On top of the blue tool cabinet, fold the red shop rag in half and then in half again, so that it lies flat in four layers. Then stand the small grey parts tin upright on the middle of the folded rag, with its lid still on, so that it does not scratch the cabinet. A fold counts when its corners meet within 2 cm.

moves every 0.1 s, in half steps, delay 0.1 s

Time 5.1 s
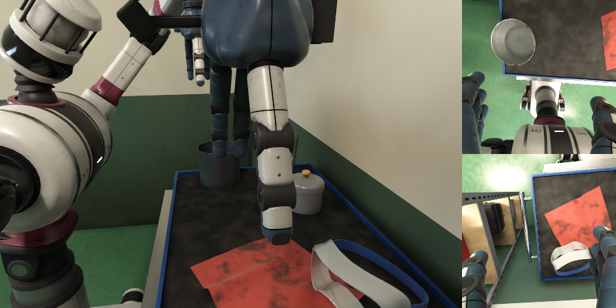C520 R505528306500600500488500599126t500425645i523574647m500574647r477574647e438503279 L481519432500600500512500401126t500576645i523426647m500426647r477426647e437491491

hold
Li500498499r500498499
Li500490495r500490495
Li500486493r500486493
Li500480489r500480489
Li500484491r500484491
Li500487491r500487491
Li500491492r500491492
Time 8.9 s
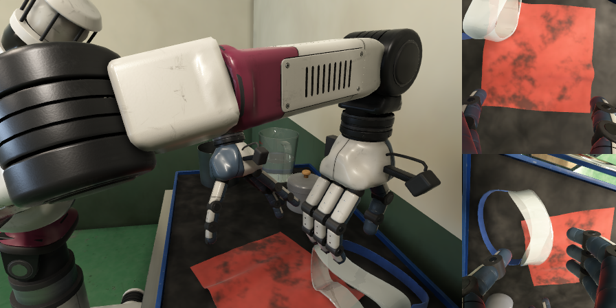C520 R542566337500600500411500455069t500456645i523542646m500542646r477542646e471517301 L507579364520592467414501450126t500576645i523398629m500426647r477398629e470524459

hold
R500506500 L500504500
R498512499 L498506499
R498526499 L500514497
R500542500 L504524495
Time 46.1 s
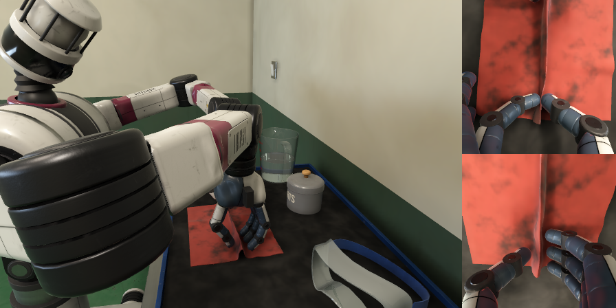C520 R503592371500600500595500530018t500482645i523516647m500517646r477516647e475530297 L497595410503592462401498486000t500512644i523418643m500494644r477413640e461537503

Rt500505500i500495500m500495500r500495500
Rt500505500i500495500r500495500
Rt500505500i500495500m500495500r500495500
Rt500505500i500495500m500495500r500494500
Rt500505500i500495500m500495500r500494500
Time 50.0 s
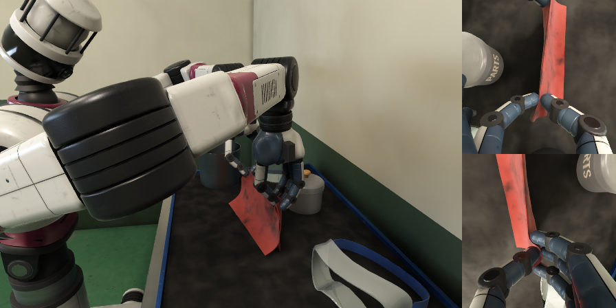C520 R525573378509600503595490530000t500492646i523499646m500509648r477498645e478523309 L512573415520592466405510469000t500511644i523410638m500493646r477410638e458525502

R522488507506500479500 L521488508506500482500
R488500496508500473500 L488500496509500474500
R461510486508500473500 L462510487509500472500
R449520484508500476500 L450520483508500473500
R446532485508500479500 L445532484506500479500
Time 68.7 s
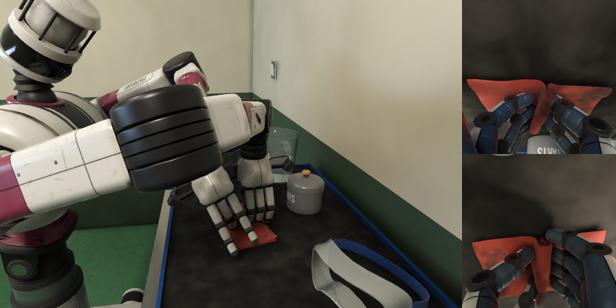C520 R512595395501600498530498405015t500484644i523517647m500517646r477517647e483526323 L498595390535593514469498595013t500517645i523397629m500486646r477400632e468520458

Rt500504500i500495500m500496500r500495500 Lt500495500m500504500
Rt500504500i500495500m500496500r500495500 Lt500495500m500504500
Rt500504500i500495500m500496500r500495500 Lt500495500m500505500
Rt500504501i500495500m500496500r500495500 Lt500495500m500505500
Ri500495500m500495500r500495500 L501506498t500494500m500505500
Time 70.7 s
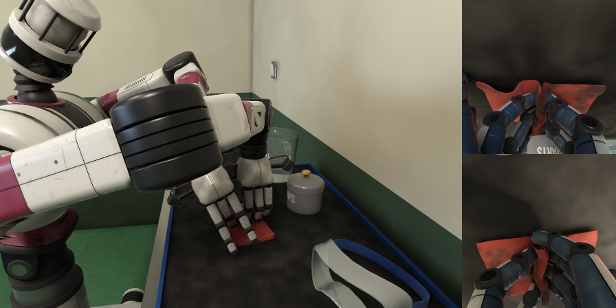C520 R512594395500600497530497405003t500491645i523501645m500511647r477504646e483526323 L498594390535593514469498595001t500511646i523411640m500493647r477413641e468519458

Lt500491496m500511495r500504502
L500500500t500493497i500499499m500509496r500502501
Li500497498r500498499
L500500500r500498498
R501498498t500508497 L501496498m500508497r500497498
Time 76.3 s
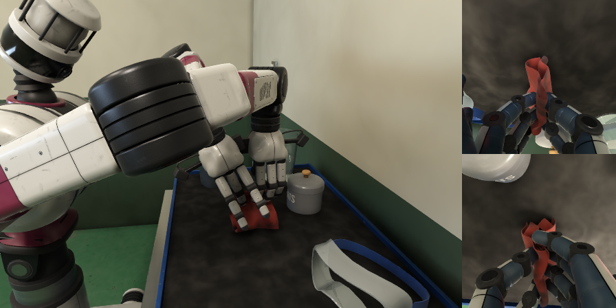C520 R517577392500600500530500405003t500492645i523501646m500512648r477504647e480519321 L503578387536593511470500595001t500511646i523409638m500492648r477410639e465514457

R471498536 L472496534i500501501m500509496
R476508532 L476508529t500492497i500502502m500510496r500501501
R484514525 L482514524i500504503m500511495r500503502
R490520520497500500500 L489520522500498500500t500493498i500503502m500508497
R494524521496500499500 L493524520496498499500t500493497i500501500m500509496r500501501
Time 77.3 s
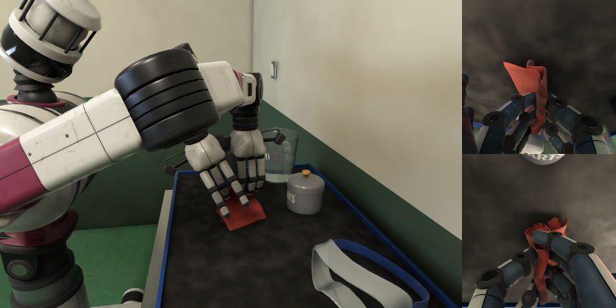C520 R508583407502600492530492405003t500492645i523501646m500512648r477504647e482518336 L495583402538592505470508595001t500511646i523411639m500492648r477410639e463514476

R494528525488500496500 L492528524488500499500i500499499r500499499
R492528524490500497500 L493528522490500497500
R494526521492500497500 L493526520492500497500
R495522516494500498500 L494522515494500498500
R497516510497500498500 L496516512496500499500
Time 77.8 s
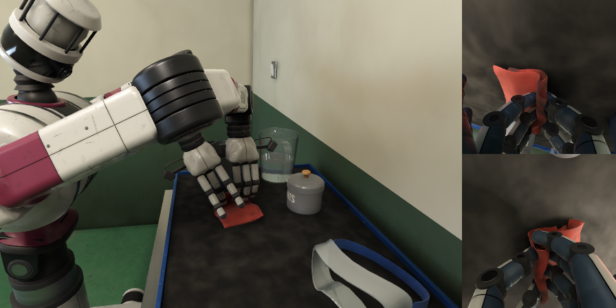C520 R506590413505598482530482406003t500492645i523501646m500512648r477504647e482520347 L493590408541591495470518594001t500511646i523410638m500492648r477409638e462518487

R498508506498500499500 L498508506i500501501m500509496r500501501
Lt500492497i500502501m500510496r500503502
Lt500494498m500508497r500502501
Li500501500r500501500
Li500499499r500499499
R501496498502500501500 L500496497502500501500
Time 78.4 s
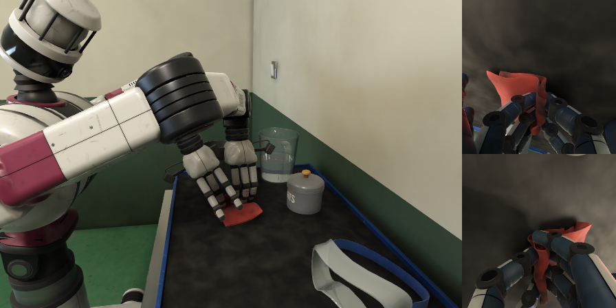C520 R506593414506598481530480407003t500492645i523501646m500512648r477504647e482521350 L492593409542591494470520593001t500511646i523411639m500492648r477411639e462520490

R502490497504500501500 L501490496504500501500
R503480492510502503500 L504478491510500503500i500499500
R504468488515502504500 L505468486514500505500t500493497m500509496
R506458479521500506500 L506460479520500507500
R508454476524500508500 L508454476524500508500
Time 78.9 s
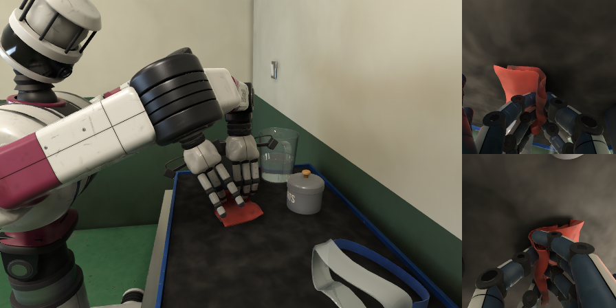C520 R506587413504599489530489405003t500492645i523501646m500512648r477504647e482520345 L493587407539592501470512595001t500511646i523409638m500492648r477410639e462516485

R510456470526500509500 L508456469527500508500m500508497
R511460468527500508500 L510460467527500508500
R511464466525500506500 L511464466524500508500
R513468462524500508500 L510468463524500508500m500509496
R510474467521500508500 L508476466521500506500m500508497
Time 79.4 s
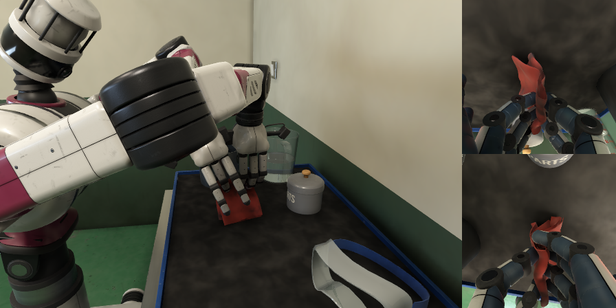C520 R509576405497599513530513405003t500492645i523501646m500512648r477504647e481520325 L495576400531592523470487594001t500511646i523410638m500492648r477410639e462509465

R509480472518500506500 L507480470518502503500i500501500m500509496e504508441
R506486482512500504500 L506486482513502502500t500492497i500502501m500510496r500501501e516532465
R504492491506500502500 L506492489508500503500i500504502m500511495r500503502e525548486
R502496497 Lt500491496i500505503m500512495r500505503e516532495
Lt500490496i500506503m500513494r500506504
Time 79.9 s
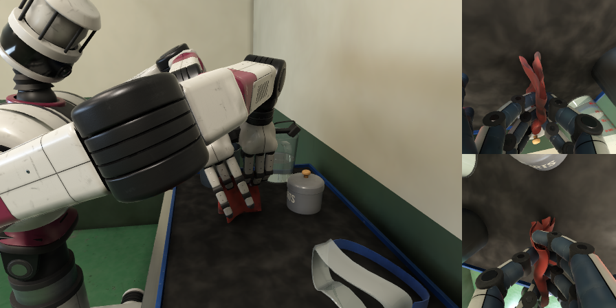C520 R510572399493597524529525408003t500492645i523501646m500512648r477504647e480523314 L497572394528590534471474592001t500511646i523412640m500492648r477411640e465514453

Lt500491496i500505503m500512495r500506503
Lt500493497i500502501m500509496r500503501
Li500498499m500508497r500498499
L500500500i500495497r500494497
Li500494497r500494497
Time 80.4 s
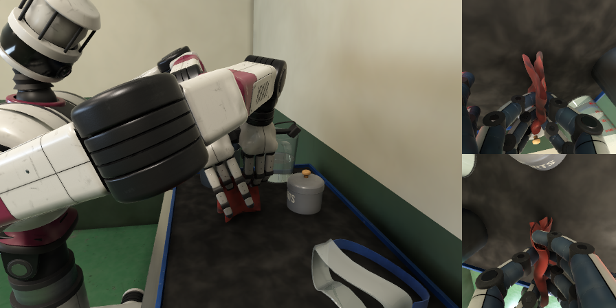C520 R511572399493597524529525408003t500492645i523501646m500512648r477504647e480523314 L497572394528590534471474592001t500511646i523416642m500492648r477416642e466516452

Lr500496497
Li500497498
hold
Li500499499r500498499
hold
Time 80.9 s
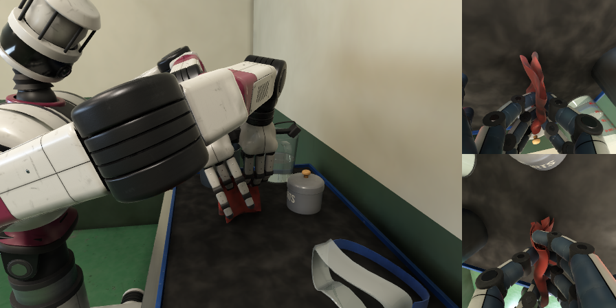C520 R510572399493597524529525408003t500492645i523501646m500512648r477504647e480523314 L497572394528590534471474592001t500511646i523411639m500492648r477411639e466516452

hold
Li500499500
hold
hold
hold
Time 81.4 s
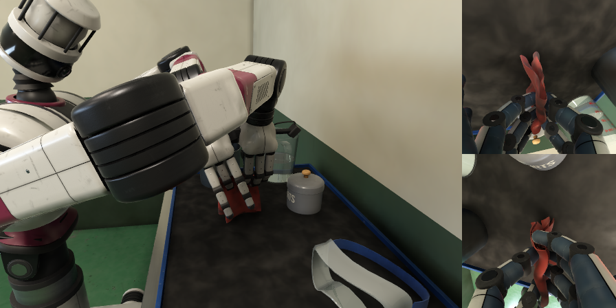C520 R510572399493597524529525408003t500492645i523501646m500512648r477504647e480523314 L497572394528590534471474592001t500511646i523409638m500492648r477409638e466516452

hold
hold
hold
R502500494497500500500 L502500494497500498500
R505500486494500498500 L504500485494500498500
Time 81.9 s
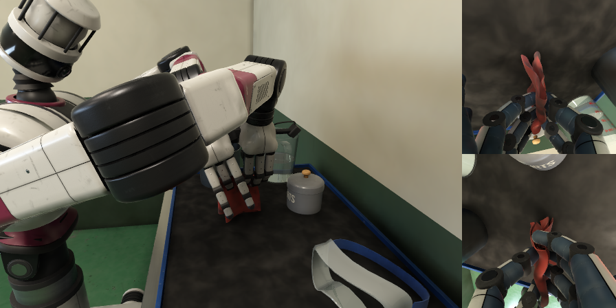C520 R510572399493597524529525408003t500492645i523501646m500512648r477504647e480523314 L497572394528590534471475592001t500511646i523409638m500492648r477409638e466516452

R508498473488500496500 L508498473488500496500
R513498460482500494500 L513498460482500494500
R517498448476500492500 L517498448476500492500
R518498439472500491500 L518500439472500491500
R521500436469500492500 L519498434468500489500
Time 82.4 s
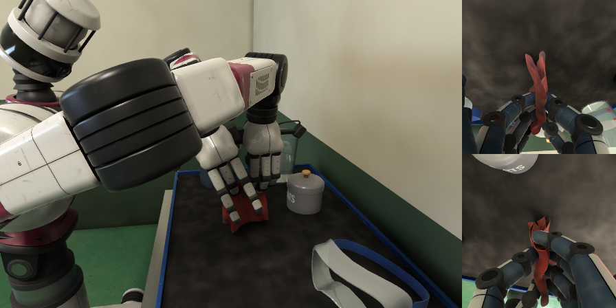C520 R514572389498600509530509405003t500492645i523501646m500512648r477504647e478520314 L501572384533592520470491595001t500511646i523409638m500492648r477409638e466517451

R520502440469500492500 L518502439468500489500i500501500m500509496r500501500
R515510454472500491500 L515510454470500490500t500492497i500502501m500510496r500502501
R509518472473500492500e507500518 L508520473472502491500i500503502m500511495r500504502
R500526500476500492500e511498536 L499526502470502490500i500504503r500504503
R494528525479500494500e513496550 L494528525469500492500t500494498i500502501m500508497r500502501
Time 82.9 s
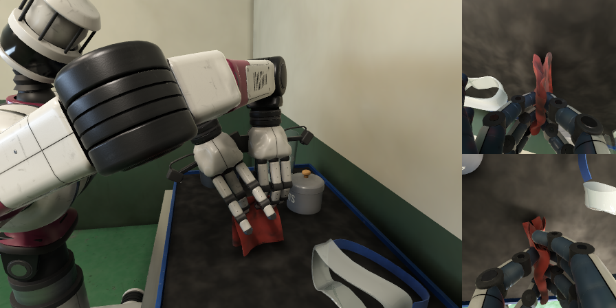C520 R518575376505599484530483406003t500492644i523501646m500512648r477504647e477517315 L504575371541591495470519594001t500511646i523411639m500492648r477412639e468521452

R485524544482500494500e512492561 L488522543469500492500i500500499r500499500
R483524550484500495500e514500565 L483524550472500491500i500498498r500498499
R487522550488500496500 L484524551476500492500i500497498r500497498
R484524551491500498500 L484526551479502494500i500497499
R484526551492500497500 L484526551481502496500i500498499
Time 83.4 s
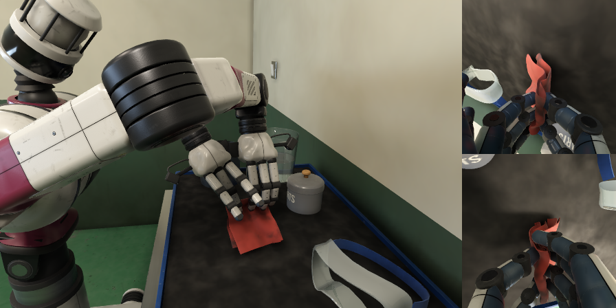C520 R514581387509595470529468410003t500492644i523501646m500512648r477504647e480516330 L501581382549583472473545585001t500510646i523411639m500492648r477411639e469528476

R484530551492500497500 L484530551482500497500r500499499e486542579
R487530548494500498500 L486532549484500495500e483544572
R486530545496500499500 L486532545485500496500e481542566
R487530540497500498500 L487530540490500497500r500499500
R488526536 L488528536491500498500
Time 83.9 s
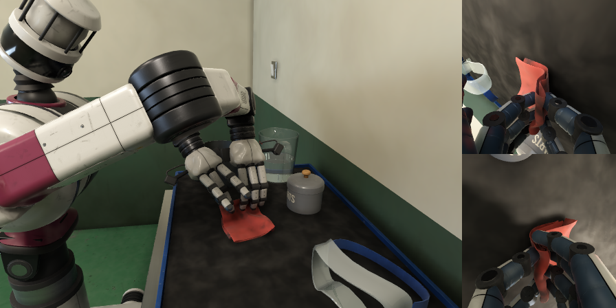C520 R510589400511593464528462412002t500492644i523501646m500512648r477504647e482519345 L497589395552575460476558577001t500510646i523410638m500492648r477410638e465538496

R492520527498500499500 L490522527494500498500
R494514518 L494514518
R497508510 L497508508
hold
R500500500
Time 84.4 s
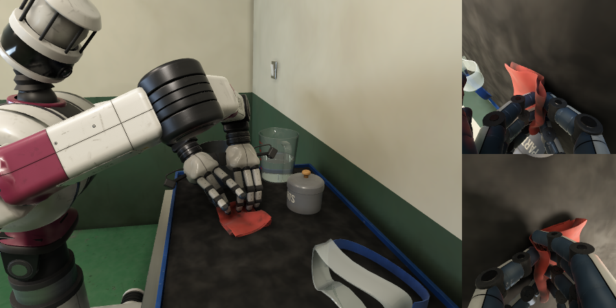C520 R509593406512592463528461412002t500492644i523501646m500512648r477504647e482522352 L495593400553573457477561575001t500510646i523410638m500492648r477409638e461543504

Lt500494497m500509496
Rr500497498
R500498500t500502499i500503500m500495498r500500499 L500498500t500497498i500497498m500505497r500497498
R500496503t500499500i500506501m500496499r500503500 L500496503t500499499i500491494m500502498r500492494
R499494504t500490501i500515501m500504499r500512500 L499494504t500508499i500490492m500492499r500489491
R498494506t500495501i500508501m500499499r500506500 L498492506t500502499i500491493m500497499
R497492510t500487500i500513500m500508498r500512499 L497492510t500511499m500489499
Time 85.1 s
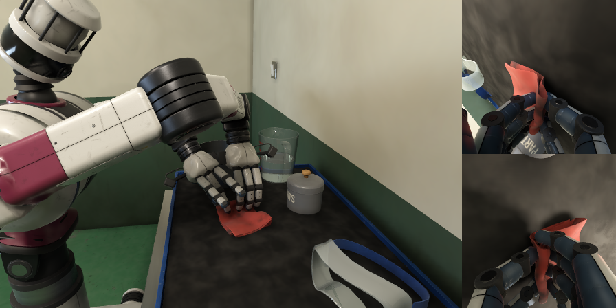C520 R508592406512592463528461412005t500490645i523506646m500512648r477507647e482521352 L495592401553573457476561575003t500511645i523402633m500491647r477403634e461542505

R496492512t500496500i500504500m500502499r500503500 L496492512t500503500m500496500
R494492518t500491500i500509500m500509500r500509500 L494492518t500509500i500496496m500491500
R494492521 L494492521i500497497
R492488524r500506500 L492488524i500497497e483500522
R492482524i500503500m500502500 L492482524i500496497
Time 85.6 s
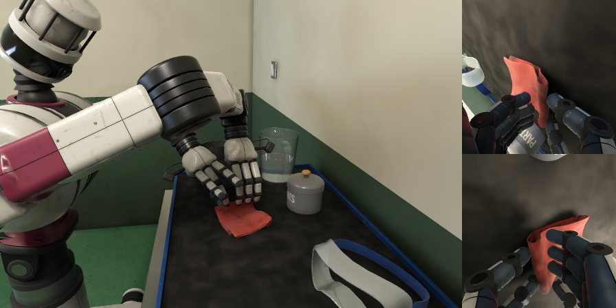C520 R507590410512592463528461412023t500479645i523519647m500520647r477519647e481521356 L494590405553573457477561575022t500521645i523400631m500481646r477398629e458541509

R498476519 L484476515
R506470512 L475470504i500498498
R514462505 L463458492
R520456503502500501500 L458450486
R524466495510500500500 L464456481510500503500e510450467
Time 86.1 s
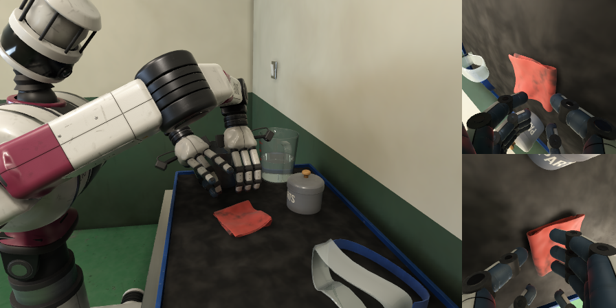C520 R508583414512592463528461412027t500477645i523522647m500522647r477522646e479519360 L488583407553573457476561575027t500523645i523397629m500478646r477398629e454536512

R525482484520500497500 L480466477522500507500e520444443
R527494470525498496500 L490476473532500511500e524440428
R529502464528498496500 L493480472534500511500
R529506464528498496500 L495482474534500511500
R529508464528498496500 L498484473533500510500
